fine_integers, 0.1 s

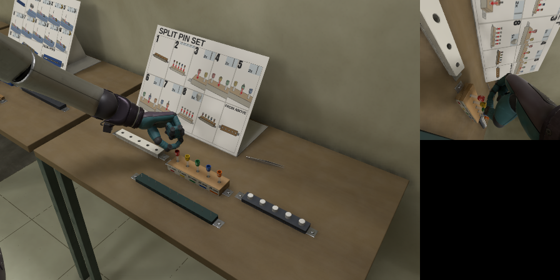R 624 243 73, 20 -74 -64, 97 26 0, 0, tips 18 40 106, 19 51 108, 7 45 64, -10 42 57, -22 42 52. Base. Camera 181 -442 725, 50 62 -61, 78 -63 0
62423,24270,7264,14378,18726,-6692,0,1759,3967,10612,1937,5063,10798,657,4453,6441,-1047,4182,5742,-2158,4151,5209,0,0,0

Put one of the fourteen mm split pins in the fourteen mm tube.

62405,24165,7520,14113,18396,-6973,0,1854,4342,10396,2038,4672,10558,656,4454,6430,-1049,4171,5759,-2079,4070,5270,-19,-3,1
